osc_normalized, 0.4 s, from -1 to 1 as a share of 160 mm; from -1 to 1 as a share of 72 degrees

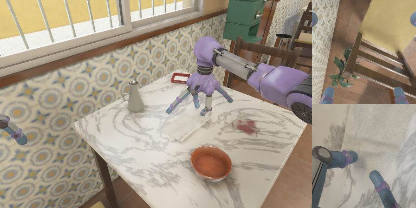R 603 -640 793, -1 0 -100, 82 -57 -1, 38, tips 0 -29 179, 146 0 158, 0 29 179, -146 0 157. L 799 75 997, 6 5 -100, -47 -88 -7, 195, tips 0 110 179, 110 0 179, 0 -110 179, -110 0 179. Camera 269 5 1326, 56 -60 -58, -74 -67 -3

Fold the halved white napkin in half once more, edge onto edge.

[0.022, -0.066, -0.027, -0.003, -0.002, 0.116, 0.61, 0.000, 0.000, 0.000, 0.000, 0.000, 0.000, 0.000, 0.000, 0.000, 0.000, 0.000, 0.000, 0.000, 0.000, 0.000, 0.000, 0.000, 0.000, -1.00, 0.000, 0.000, 0.000, 0.000, 0.000, 0.000, 0.000, 0.000, 0.000, 0.000, 0.000, 0.000]
